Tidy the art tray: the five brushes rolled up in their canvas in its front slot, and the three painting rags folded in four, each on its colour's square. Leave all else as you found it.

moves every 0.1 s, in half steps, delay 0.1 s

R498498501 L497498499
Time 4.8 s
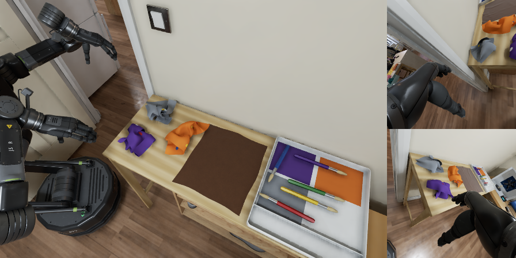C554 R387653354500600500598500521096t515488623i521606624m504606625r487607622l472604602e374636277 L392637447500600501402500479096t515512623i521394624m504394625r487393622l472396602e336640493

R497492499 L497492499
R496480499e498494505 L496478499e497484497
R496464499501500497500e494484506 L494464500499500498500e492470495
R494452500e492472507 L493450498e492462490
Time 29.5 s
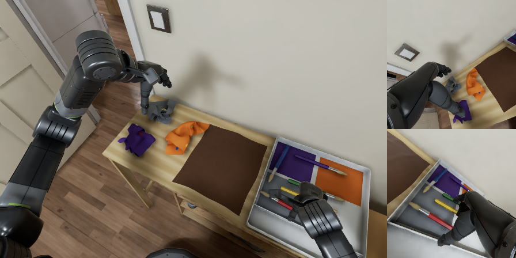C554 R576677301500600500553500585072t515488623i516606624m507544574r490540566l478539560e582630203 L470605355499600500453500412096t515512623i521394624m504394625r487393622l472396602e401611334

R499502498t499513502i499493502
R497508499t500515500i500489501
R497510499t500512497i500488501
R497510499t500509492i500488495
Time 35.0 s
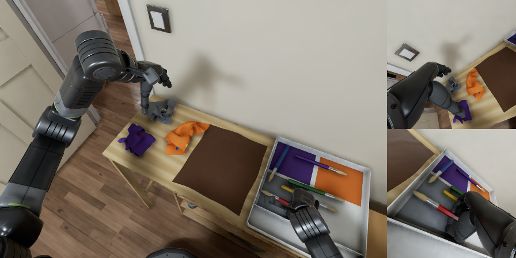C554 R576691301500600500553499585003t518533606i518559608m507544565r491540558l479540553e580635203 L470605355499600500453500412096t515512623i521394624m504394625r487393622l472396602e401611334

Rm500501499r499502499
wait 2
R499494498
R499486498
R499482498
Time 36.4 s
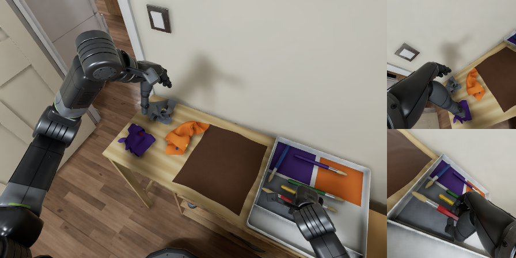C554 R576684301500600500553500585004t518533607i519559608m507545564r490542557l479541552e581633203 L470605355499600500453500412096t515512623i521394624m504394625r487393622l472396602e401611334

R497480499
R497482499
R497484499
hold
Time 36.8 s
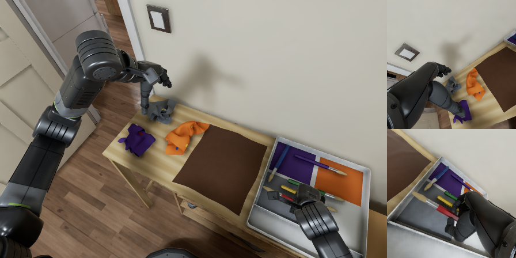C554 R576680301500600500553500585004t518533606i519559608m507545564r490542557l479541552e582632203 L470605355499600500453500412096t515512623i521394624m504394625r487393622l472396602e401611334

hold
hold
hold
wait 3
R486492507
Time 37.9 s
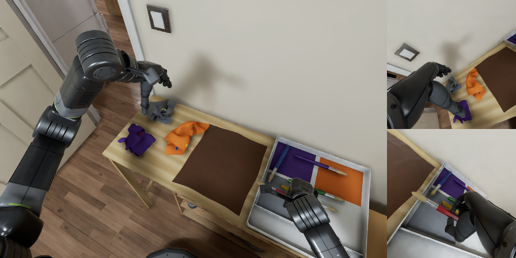C554 R570677306500600500552500585004t518533606i519559608m507545564r490542557l479541552e581633207 L470605355499600500453500412096t515512623i521394624m504394625r487393622l472396602e401611334

R443494536500498500500e487510553
R441496536500498500500
R439496537t501502499i500495497
R440498539500498500500
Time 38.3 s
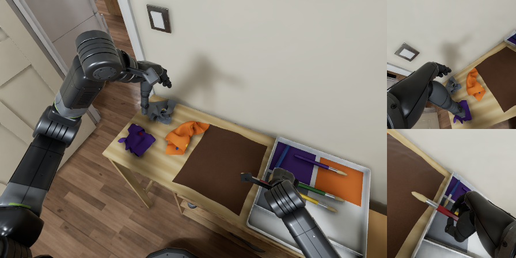C554 R557676314500600500550500586004t518533607i519559608m507545564r490542557l479541552e578636219 L469605355499600500453500412096t515512623i521394624m504394625r487393622l472396602e401611334

R442500540
R443502537500498500500
R443500537t500504498
R443498536502498499500
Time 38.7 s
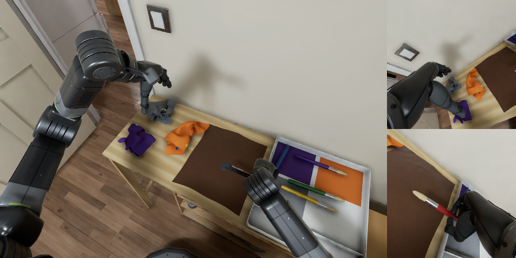C554 R545677322500600500549501587004t519533607i518558607m507545564r490542557l479541552e572639231 L469605355499600500453500412096t515512623i521394624m504394625r487393622l472396602e401611334

R443496536502498499500e470502551
R442498534500498500500
R442502534500498500500
R446512532
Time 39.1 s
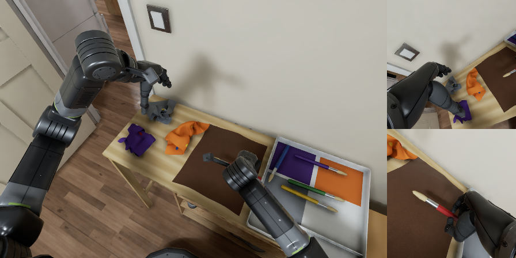C554 R532677330500600500548500588003t518533607i518558607m507545564r490542557l479541552e565640242 L469605355499600500453500412096t515512623i521394624m504394625r487393622l472396602e401611334

R451524528
R461536522
R473542514
R481536507
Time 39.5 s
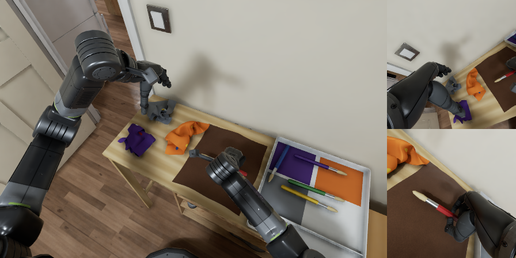C554 R523683336500600500548500588003t518533607i518558607m507545564r490542557l479541552e557643249 L469605355499600500453500412096t515512623i521394624m504394625r487393622l472396602e401611334

R488524502
R494510500
R497502499
hold
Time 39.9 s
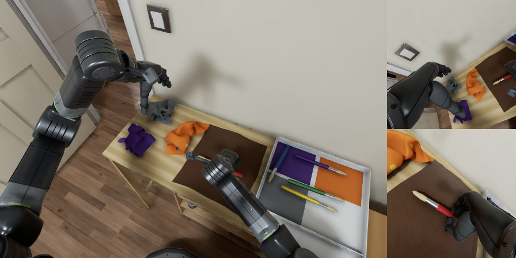C554 R520688337500600500548500588003t518533607i518558607m507545564r490542557l479541552e554646250 L469605355499600500453500412096t515512623i521394624m504394625r487393622l472396602e401611334

R501498497500498500500
hold
hold
hold
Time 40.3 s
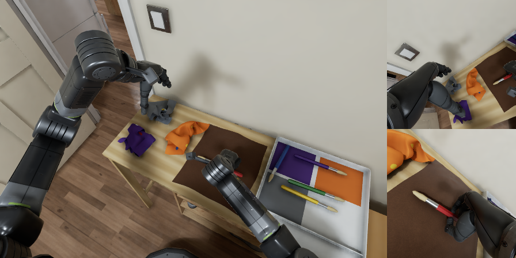C554 R520688337500600500547500588003t518533607i518558607m507545564r490542557l479541552e554646250 L469605355499600500453500412096t515512623i521394624m504394625r487393622l472396602e401611334

hold
hold
R501496497
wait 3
R501500497
R501504497
R499508498
R499506498e500498500
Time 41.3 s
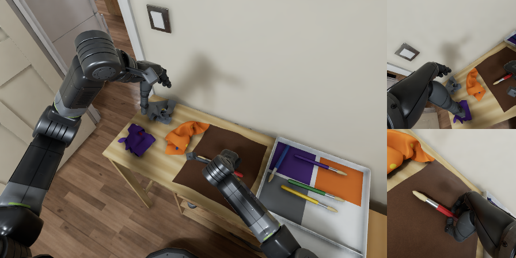C554 R521688337500600500547500588003t518533607i518558607m507545564r490542557l479541552e554646250 L469605355499600500453500412096t515512623i521394624m504394625r487393622l472396602e401611334

R499504496e502496499
R501506496
R501508496
R501506497
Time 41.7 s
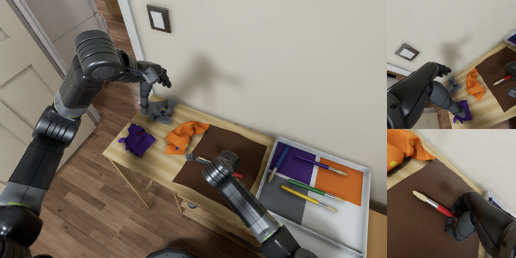C554 R520690337500600500547500588003t518533607i518558607m507545564r490542557l479541552e554646250 L469605355499600500453500412096t515512623i521394624m504394625r487393622l472396602e401611334

R499504498
R499506498
R499508496
R501494497
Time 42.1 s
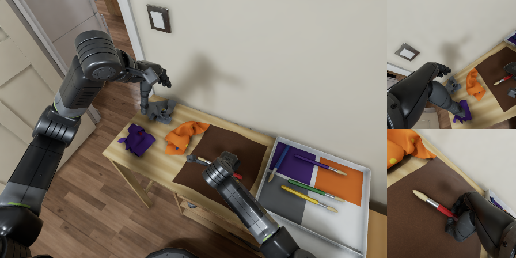C554 R521692337500600500547500588003t518533606i519558607m507545564r490542557l479541552e554647249 L469605355499600500453500412096t515512623i521394624m504394625r487393622l472396602e401611334

hold
hold
R499498498
hold
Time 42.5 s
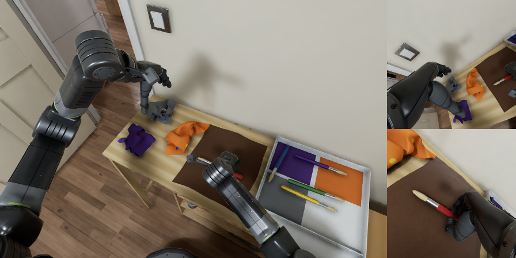C554 R521692337500600500547500588003t518533606i518558607m507545564r490542557l479541552e554647249 L469605355499600500453500412096t515512623i521394624m504394625r487393622l472396602e401611334

hold
Rt500502499i501498499
Rt499500500i500499500
Rt500499500i500501500
Rt500498500i499502500
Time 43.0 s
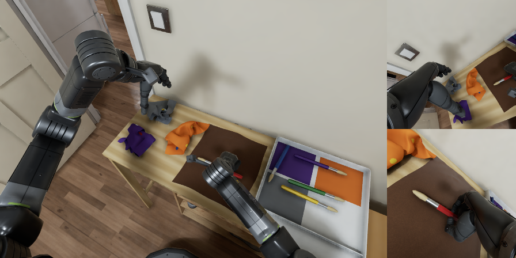C554 R521692337500600500547500588003t518533606i519558607m507545564r490542557l479541552e554647249 L469605355499600500453500412096t515512623i521394624m504394625r487393622l472396602e401611334

Rt501497500i500502500
Rt500497500i499503500
Rt499494501i499507500m500499504r500498502l500499502
Rt499496500m500500506r500499504l501498503
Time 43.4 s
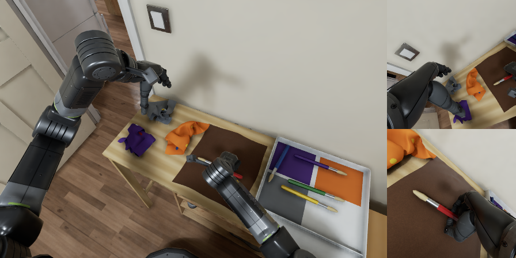C554 R521692337500600500547500588008t519530607i518561607m507545564r490542557l479541552e554647249 L469605355499600500453500412096t515512623i521394624m504394625r487393622l472396602e401611334

Rm500500506l500499505
Rm500500506r500500502l500499504
Rm500499504r500500502l500500503
Rm500499503r500500502
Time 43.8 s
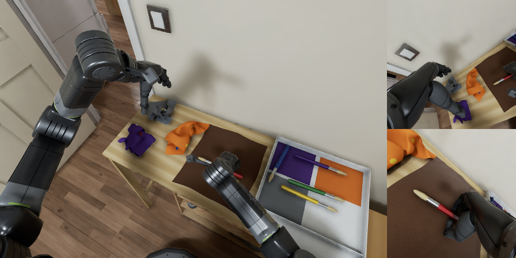C554 R521692337500600500547500588014t518526607i517567607m507544571r490541561l478539557e554647249 L469605355499600500453500412096t515512623i521394624m504394625r487393622l472396602e401611334

Rr500500502l501500502
Rr500500502
Rr500500502
hold
Rr500499501
R499486498r500499501
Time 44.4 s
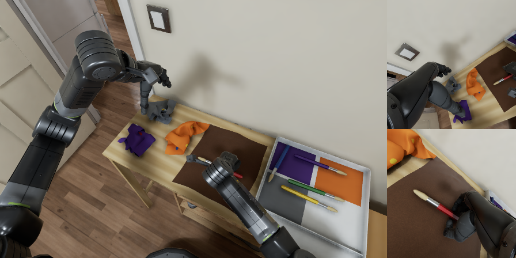C554 R521692337500600500547500588014t518526607i517567607m507543574r490541565l479539560e554647249 L469605355499600500453500412096t515512623i521394624m504394625r487393622l472396602e401611334

R501468497
R509452495r500500501
R519444489
R537452480
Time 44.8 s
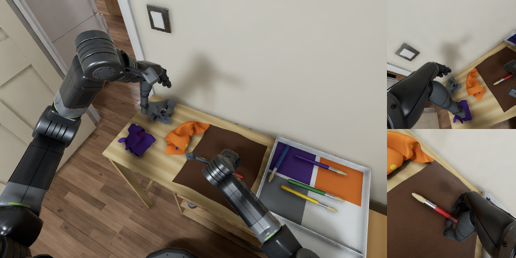C554 R521686337500600500547500588014t518526607i517567607m507543574r490540566l479539560e555645250 L469605355499600500453500412096t515512623i521394624m504394625r487393622l472396602e401611334

R561470474
R573490467e547486453
R574494465e547486447
R573494465e540488447
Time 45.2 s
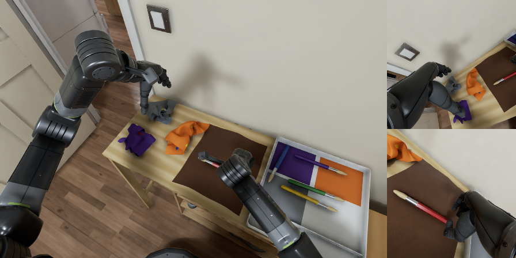C554 R533679332500600500547500588014t518526607i517567607m507543574r490540566l479539560e563641243 L469605355500600500453500412096t515512623i521394624m504394625r487393622l472396602e401611334

R573494465e538488446
R573494465e535486445
R573494467
R575492467502500499500
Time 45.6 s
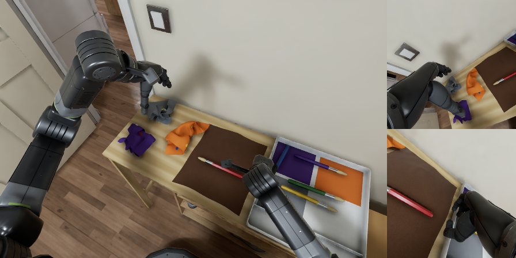C554 R549678325500600500547500588014t518526607i517567607m507543574r490540566l479539560e572639232 L469605355499600500453500412096t515512623i521394624m504394625r487393622l472396602e401611334

R576492464
R574494465
R573496465
R573500465
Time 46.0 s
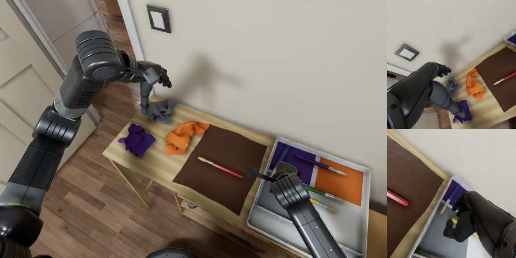C554 R565677318500600501547499588014t518526607i517567607m507543574r490540566l479539560e577635220 L469605355499600500453500412096t515512623i521394624m504394625r487393622l472396602e401611334

R573504465
R568510465e514482457
R566516465
R552528473
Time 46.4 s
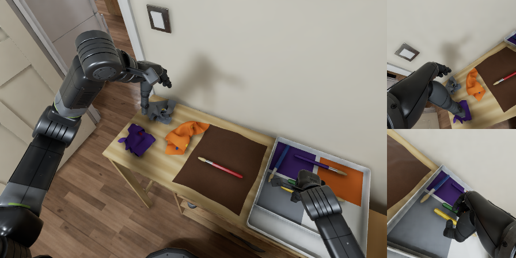C554 R581679310500600501547499588014t518526607i517567607m507543574r490540566l479539560e581632210 L469605355499600500453500412096t515512623i521394624m504394625r487393622l472396602e401611334

R526544484
R506548494
R497538499
R498524501500500500500
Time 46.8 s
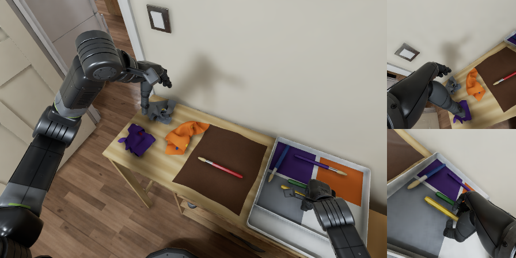C554 R588687307500600501547499588014t518526607i517567607m507543574r490540566l479539560e581633206 L470605354499600500453500412096t515512623i521394624m504394625r487393622l472396602e401611334

hold
hold
hold
hold
hold
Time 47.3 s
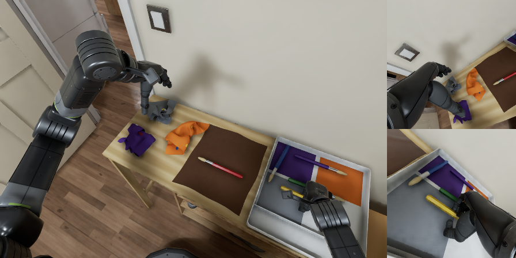C554 R588691307500600501547499588014t518526607i517567607m507543574r490540566l479539560e580635206 L470605354499600500453500412096t515512623i521394624m504394625r487393622l472396602e401611334

R496496499
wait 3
R498498501
R498500501
hold
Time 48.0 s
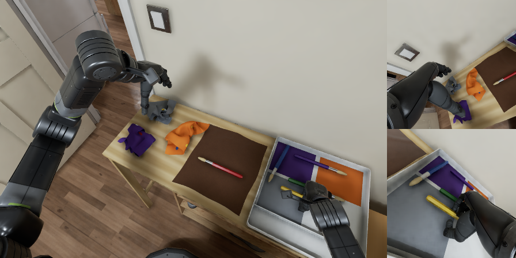C554 R588691307500600501547500588014t518526607i517567607m507543574r490540566l479539560e580635206 L470605354499600500453500412096t515512623i521394624m504394625r487393622l472396602e401611334

R499500498
R499500498
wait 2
Rt500505500i501496501
R497500499
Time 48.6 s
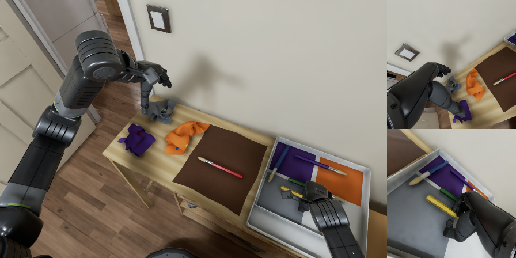C554 R588691307500600501547499588014t518526606i517567607m507543574r490540566l479539560e580635207 L469605355499600500453500412096t515512623i521394624m504394625r487393622l472396602e401611334

Ri501495501
Ri500495500
Rt500502500i500495500
Ri500495500
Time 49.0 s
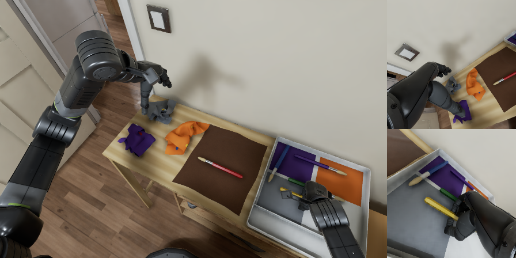C554 R588691307500600501547499588006t518531606i518561608m507543574r490540566l479539560e580635207 L470605355499600500453500412096t515512623i521394624m504394625r487393622l472396602e401611334

Rt500499500i500499500
Rt500501499i500498499m500500499r500500499l500500499
Rt500503498m500500497r500500497l500500497
Rt501504498i501496498l501500497
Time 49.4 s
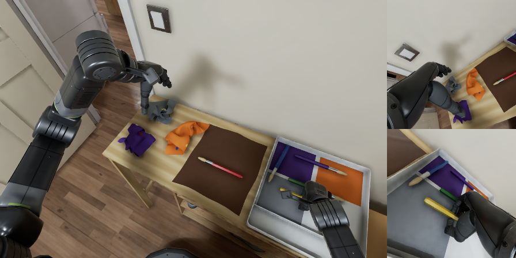C554 R588691307500600501547499588005t518531606i518559607m507543573r490540566l479539559e580635207 L470605355499600500453500412096t515512623i521394624m504394625r487393622l472396602e401611334

Rm500500497r500500497
Rt500503499i501496499m500500497r500500497l501501497
Rm500500497
R497500499m500500497r500500497
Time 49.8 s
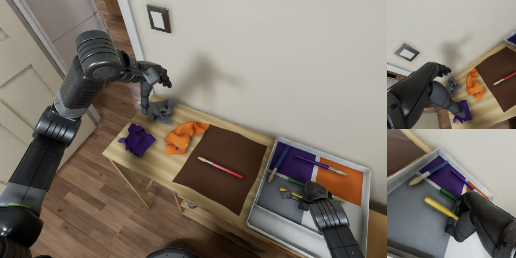C554 R588691307500600501547499588003t518533606i519559607m507543569r490540562l479540555e580635207 L470605354499600500453500412096t515512623i521394624m504394625r487393622l472396602e401611334

Rm500500497r500501497l500500498
hold
hold
R497494499m500501498r500501499l500501499
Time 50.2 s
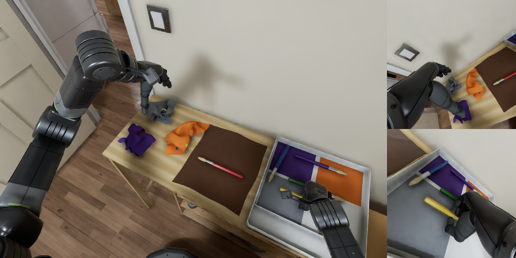C554 R588691307500600501547499588003t518533606i519559607m507543566r490541559l479540553e580635206 L469605354499600500453500412096t515512623i521394624m504394625r487393622l472396602e401611334

R499488498
R500482500
R498478501
R498480501t500503498i500495498r499501499
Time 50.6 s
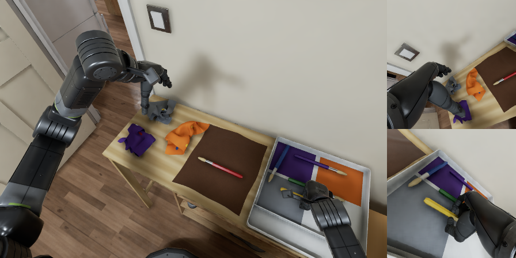C554 R588689307500600501547500588003t518533606i519558608m507544564r490542558l479541552e580634206 L470605355499600500453500412096t515512623i521394624m504394625r487393622l472396602e401611334

R497482499
R499482498
R499482498
R497482499
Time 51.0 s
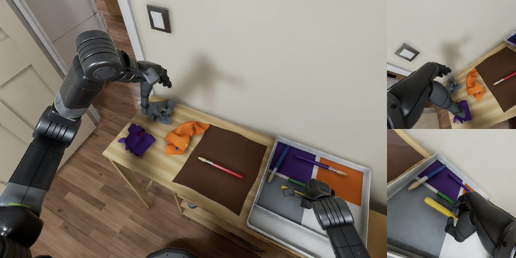C554 R588686307500600501547499588003t518533606i518558608m507544564r490542557l479541552e581633206 L470605354499600500453500412096t515512623i521394624m504394625r487393622l472396602e401611334

R498482501
R498482501
R497482499
hold
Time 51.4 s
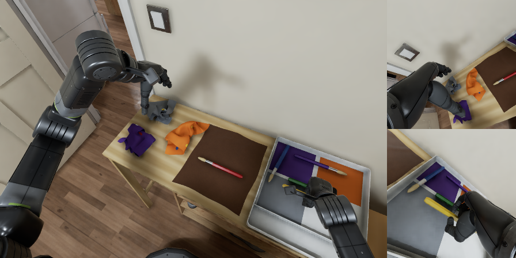C554 R588682307500600501547500588003t518533606i518558608m507544564r490542557l479541552e581632206 L470605355499600500453500412096t515512623i521394624m504394625r487393622l472396602e401611334

R499494498
hold
hold
R486488503
R470480506
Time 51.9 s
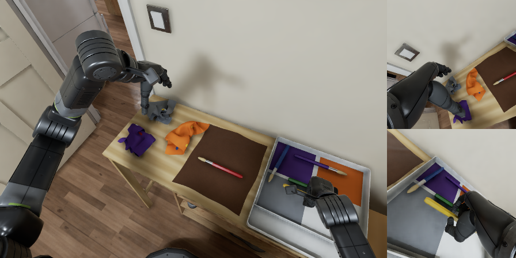C554 R588681307500600501547500588003t518533606i518558608m507544564r490542557l479541552e581632206 L470605355499600500453500412096t515512623i521394624m504394625r487393622l472396602e401611334

R455474510
R443474512497500499500
R438482516
R435492521
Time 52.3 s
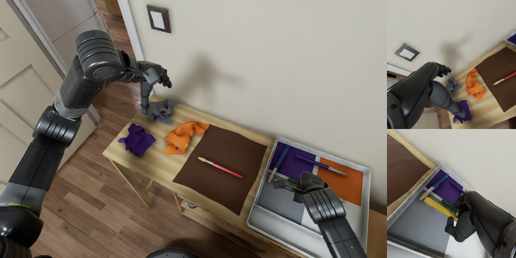C554 R578677310500600500547500588003t518533606i518558608m507544564r490542557l479541552e581632209 L470605354499600500453500412096t515512623i521394624m504394625r487393622l472396602e401611334

R433498522
R433498520e489510536
R435500519e488508536
R435498519
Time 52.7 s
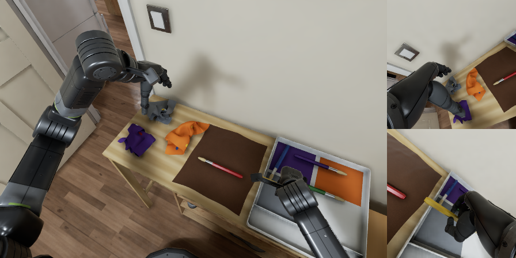C554 R564677314500600500547500588003t518533606i518558608m507544564r490542557l479541552e579635217 L469605355499600500453500412096t515512623i521394624m504394625r487393622l472396602e401611334

R433498520
R431498521
R431498521
R435498519
